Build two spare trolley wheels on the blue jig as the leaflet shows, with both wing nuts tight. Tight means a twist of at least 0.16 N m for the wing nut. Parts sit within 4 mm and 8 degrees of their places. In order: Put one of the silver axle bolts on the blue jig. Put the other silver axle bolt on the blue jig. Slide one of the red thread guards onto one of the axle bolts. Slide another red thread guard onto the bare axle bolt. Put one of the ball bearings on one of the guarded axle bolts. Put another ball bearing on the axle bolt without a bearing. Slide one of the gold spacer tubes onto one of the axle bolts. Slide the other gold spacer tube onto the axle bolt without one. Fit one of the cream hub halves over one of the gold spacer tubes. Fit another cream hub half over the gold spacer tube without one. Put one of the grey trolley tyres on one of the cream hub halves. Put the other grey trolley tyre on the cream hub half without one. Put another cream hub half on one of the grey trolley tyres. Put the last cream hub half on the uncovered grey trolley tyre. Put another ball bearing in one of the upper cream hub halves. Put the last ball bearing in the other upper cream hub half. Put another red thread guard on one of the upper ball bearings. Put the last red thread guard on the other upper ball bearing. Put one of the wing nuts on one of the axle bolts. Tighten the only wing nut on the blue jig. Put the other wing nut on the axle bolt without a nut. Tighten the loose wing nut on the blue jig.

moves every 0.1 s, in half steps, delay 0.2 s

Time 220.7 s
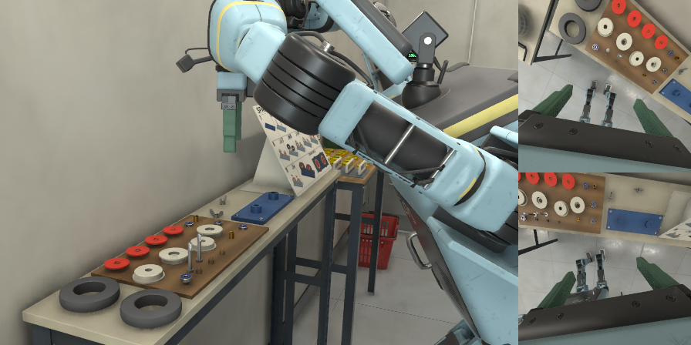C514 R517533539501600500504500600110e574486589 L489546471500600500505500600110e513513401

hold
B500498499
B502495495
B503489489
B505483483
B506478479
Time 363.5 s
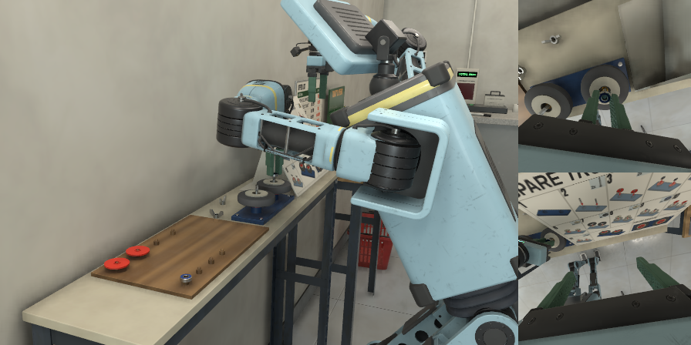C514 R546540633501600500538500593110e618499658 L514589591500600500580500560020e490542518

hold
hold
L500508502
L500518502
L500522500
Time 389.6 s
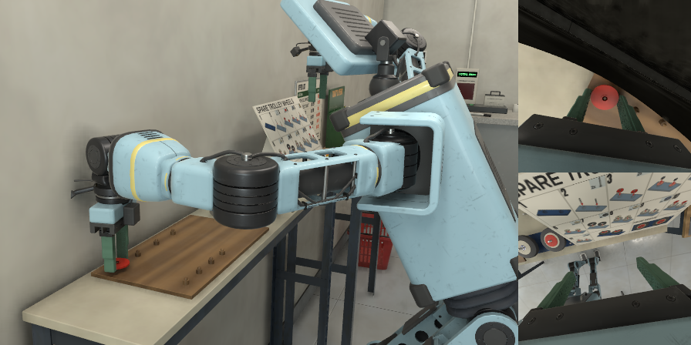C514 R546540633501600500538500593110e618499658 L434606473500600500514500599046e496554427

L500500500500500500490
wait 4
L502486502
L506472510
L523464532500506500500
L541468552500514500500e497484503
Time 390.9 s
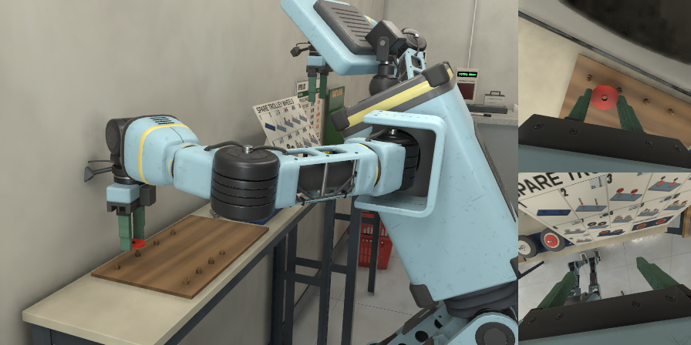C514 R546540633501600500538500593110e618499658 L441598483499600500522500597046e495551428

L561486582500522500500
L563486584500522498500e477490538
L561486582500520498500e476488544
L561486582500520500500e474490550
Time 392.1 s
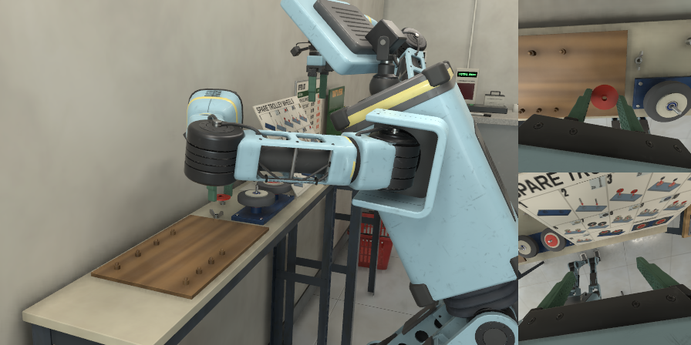C514 R546540633501600500538499593110e618499658 L483589538499600500565501576046e480545463

L559490581500520500500e497490587
L557494574502518500500e502492582
L543496555502514500500
L527500535500510500500
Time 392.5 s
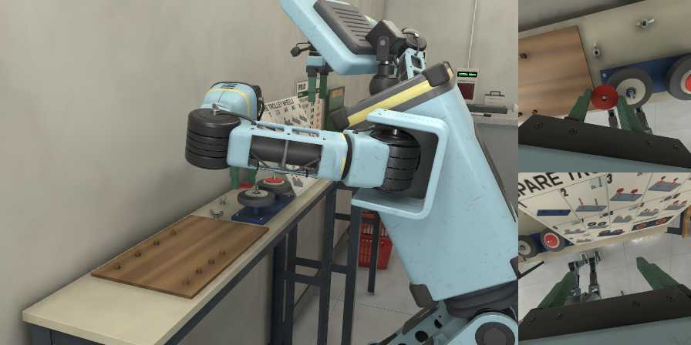C514 R546540634501600500538499593110e618499658 L496587555500600499576501565046e480542482

L511500517
L503500505
hold
hold
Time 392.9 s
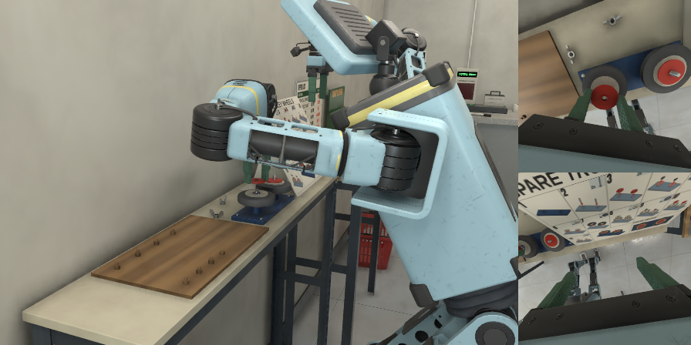C514 R546540634501600500538500593110e618499658 L501587561500600500580501561046e480542488

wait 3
L500508498
L500514498
L500518498
L500516500
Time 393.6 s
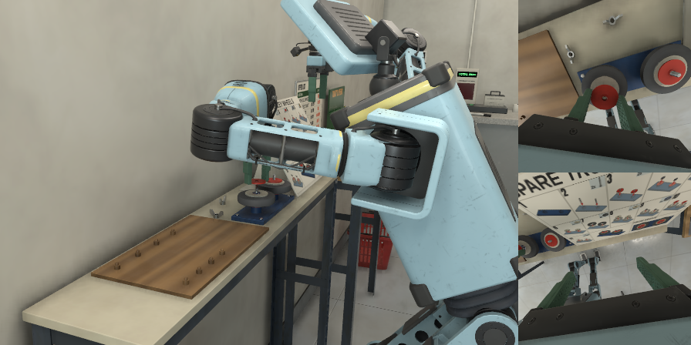C514 R546540634501600500538500593110e618499658 L501588561500600500579500561046e480542488

hold
hold
hold
L500500500
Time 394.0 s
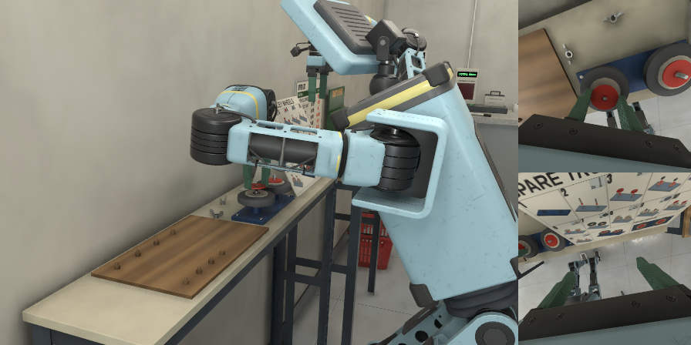C514 R546540634501600500538500593110e618499658 L501590561500600500579501561046e480544487

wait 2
L500508500
L500514500
L500518500
L500516500500500500514
L500510500500500500512
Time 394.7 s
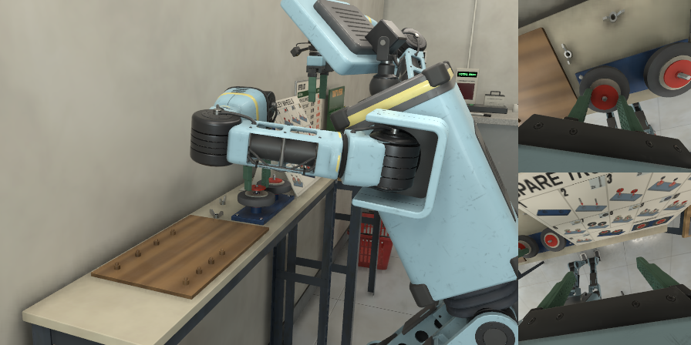C514 R546540633501600500538500593110e618499658 L501592561500600500579500561046e480546487

hold
hold
hold
hold
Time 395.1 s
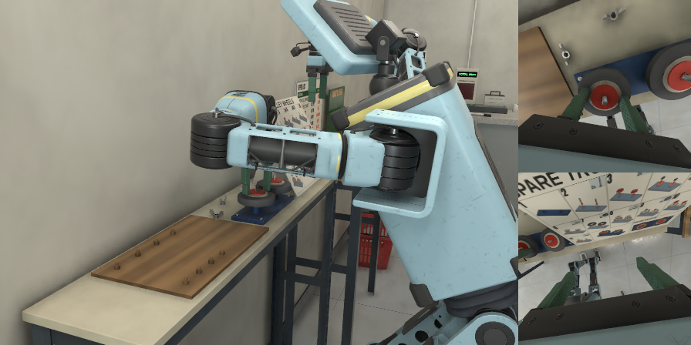C514 R546540633501600500538500593110e618499658 L501594561500600500579500561058e480546487

L497488503
L492480508502498500493
L479486522502486500500
L465500537502474502500
L454512547503470505500
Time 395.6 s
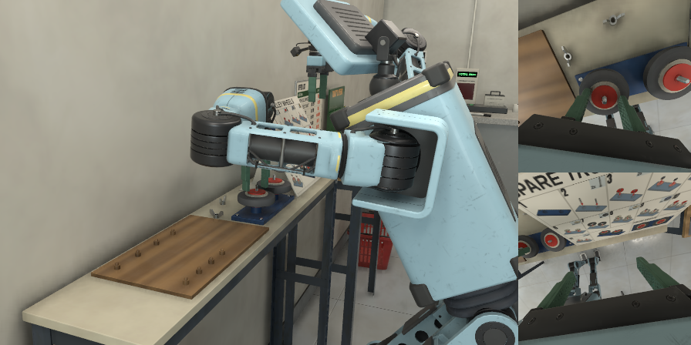C514 R546540633501600500538500593110e618499658 L500591563500600501578500562051e480545488

L449520552505468505500
L449522552503466505500
L449522554503466505500
L451520554505466505500
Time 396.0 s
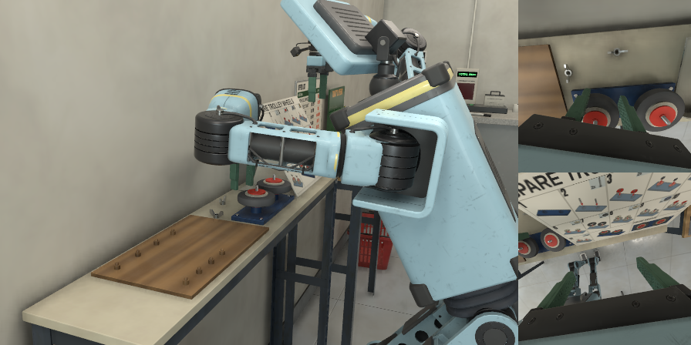C514 R546540634501600500538499593110e618499658 L490594573497600502562500578051e481546494

L452520549505470505500
L463516537503478505500
L479510522501486504500
L490504510502492502500
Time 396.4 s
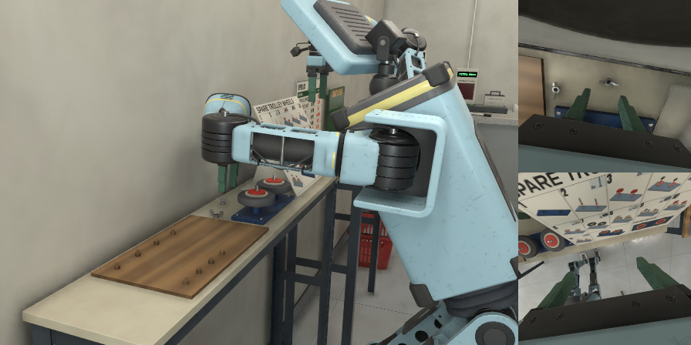C514 R546540634501600500538499593110e618499658 L480598584493600503542500591051e483548504

hold
hold
hold
hold
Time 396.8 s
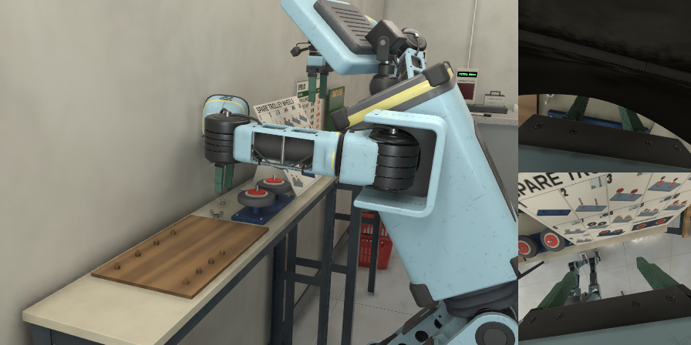C514 R546540633501600500538500593110e618499658 L478599586492600503538500593051e484548506

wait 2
L500508500
L500518502
L500528502
L502532500
L500528500
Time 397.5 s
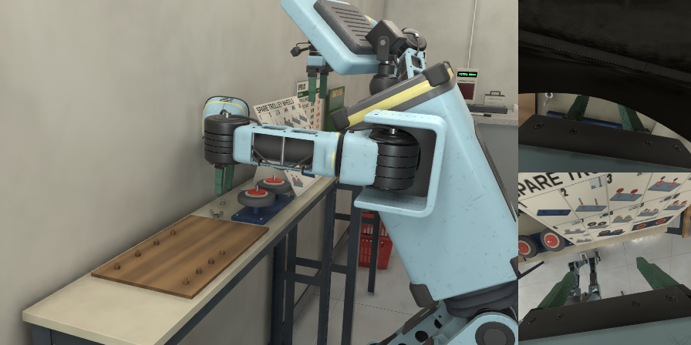C514 R546540633501600500538500593110e618499658 L478602586492600503538500593051e484550507

L500522500
L500512500
hold
hold
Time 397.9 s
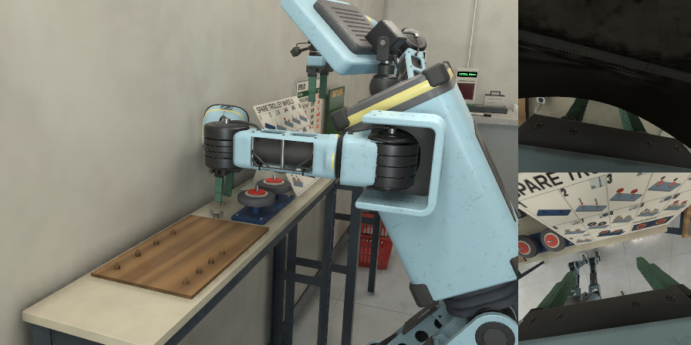C514 R546540633501600500538500593110e618499658 L478607586492600503538500593051e484553506

L500500500500500500460
L500500500500500500460
L500500500500500500460
L500500500500500500490
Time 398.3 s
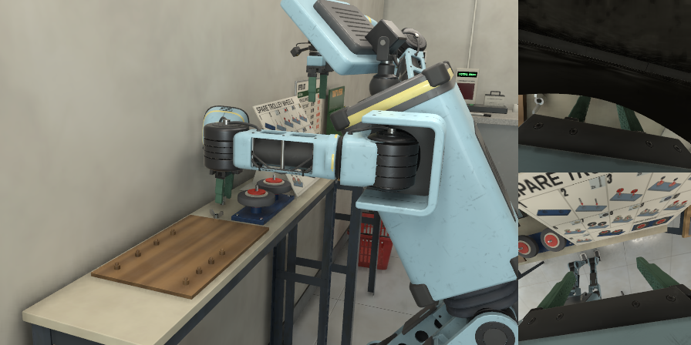C514 R546540633501600500538500593110e618499658 L478607586492600503538500593039e484553506

L500500500500500500490
L500500500500500500490
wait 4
L502486500
L508470502500502500500
L530456505500512500500e502468500
L552448508500524500500
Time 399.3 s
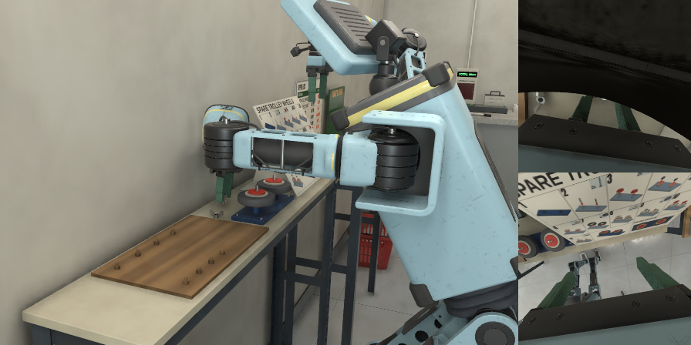C514 R546540633501600500538500593110e618499658 L479604586492600504538500592039e484551506

L569446512500530500500
L579448514500534500500
L581452514500534500500
L581452514498536498500
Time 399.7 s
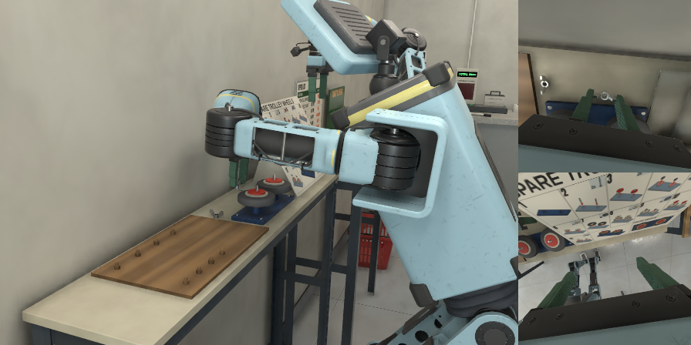C514 R546540633501600500538500593110e618499658 L490595588492600505554500584039e485546508

L579454514498534498500
L573458513500530500500
L555468509500524500500
L536480504500516500500
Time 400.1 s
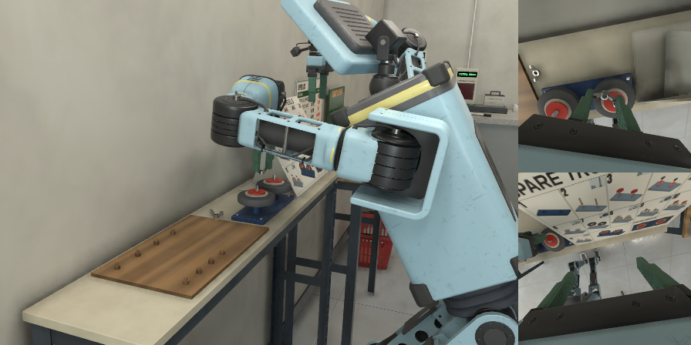C514 R546540634501600500538500593110e618499658 L509583591494600507575500566039e489539514

L516490502
L504498501
hold
hold
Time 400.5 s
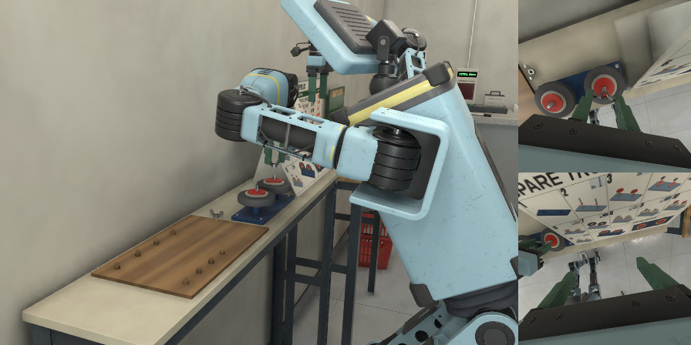C514 R546540633501600500538500593110e618499658 L514581591494600507580500561039e490537516

L500500500
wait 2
L500508500
L500518500
L500524500
L500524500
L500522500
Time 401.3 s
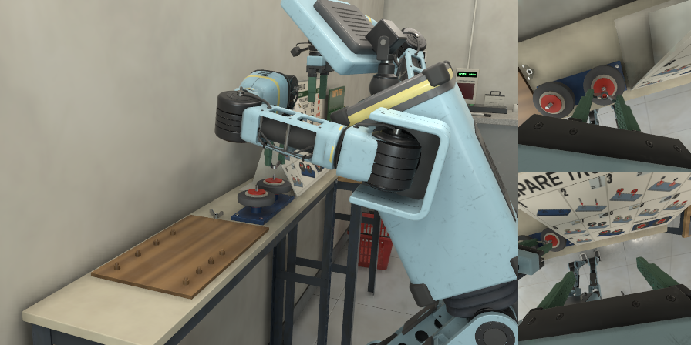C514 R546540633501600500538500593110e618499658 L514583591494600507579500561039e489539516

L500516500
L500508500
hold
hold
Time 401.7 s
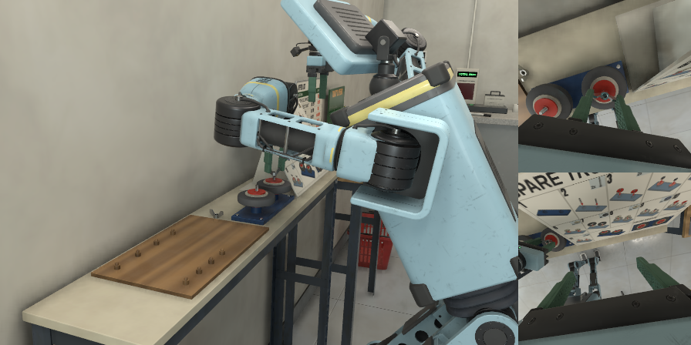C514 R546540633501600500538500593110e618499658 L514587591494600507579500561039e489541516

L500500500
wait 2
L500504500
L500506500500502500515
L500504500500502500509
L500500500500500500500
